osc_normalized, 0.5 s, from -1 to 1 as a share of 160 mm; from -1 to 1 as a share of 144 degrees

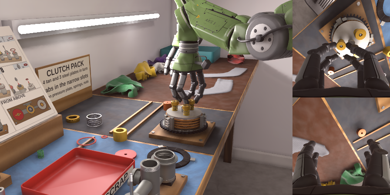R 416 -336 141, 0 0 -100, 63 78 0, 126, tips 18 -74 147, 18 74 146, -18 74 146, -18 -74 147. L 366 -92 101, 0 0 -100, 68 74 0, 21, tips 19 18 147, 18 -19 147, -18 -16 147, -18 16 147. Base. Camera 247 833 391, 25 -92 -29, -96 -26 -1

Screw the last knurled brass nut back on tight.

[0.000, 0.000, 0.000, 0.000, 0.000, 0.000, -1.00, 0.000, 0.000, 0.000, 0.000, 0.000, 0.000, 0.000, 0.000, 0.000, 0.000, 0.000, 0.000, -0.105, -0.027, -0.002, 0.001, 0.002, -0.404, 0.97, 0.000, -0.128, -0.061, 0.000, 0.178, -0.093, 0.000, 0.155, -0.080, 0.000, -0.155, -0.080, 0.000, 0.000, 0.000]
